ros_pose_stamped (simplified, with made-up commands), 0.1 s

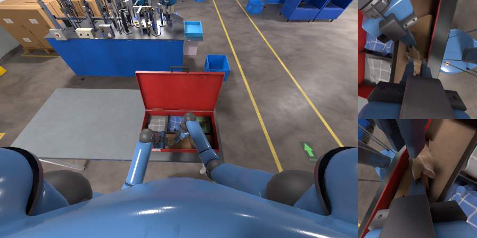R 419 19 860, -31 39 -87, 81 59 -3, 3. L 381 77 926, 20 -34 -92, -98 2 -22, 21. Base. Head 0 58. Camera 99 0 1671, 53 0 -85, 0 -100 0
right_pose: {position: {x: 0.4189, y: 0.0191, z: 0.8597}, orientation: {x: -0.441, y: -0.860, z: -0.105, w: 0.233}}
right_gripper: {position: 0.0025}
left_pose: {position: {x: 0.3812, y: 0.0769, z: 0.9258}, orientation: {x: 0.672, y: -0.712, z: 0.197, w: 0.048}}
left_gripper: {position: 0.0206}
base: {forward: 0.0000, left: 0.0000, turn_left: 0.000}
head: {pan: -0.001, tilt: 1.013}

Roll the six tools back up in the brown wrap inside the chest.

right_pose: {position: {x: 0.4198, y: 0.0184, z: 0.8677}, orientation: {x: -0.455, y: -0.858, z: -0.096, w: 0.217}}
right_gripper: {position: 0.0006}
left_pose: {position: {x: 0.3794, y: 0.0881, z: 0.9395}, orientation: {x: 0.669, y: -0.713, z: 0.202, w: 0.054}}
left_gripper: {position: 0.0346}
base: {forward: 0.0000, left: 0.0001, turn_left: 0.000}
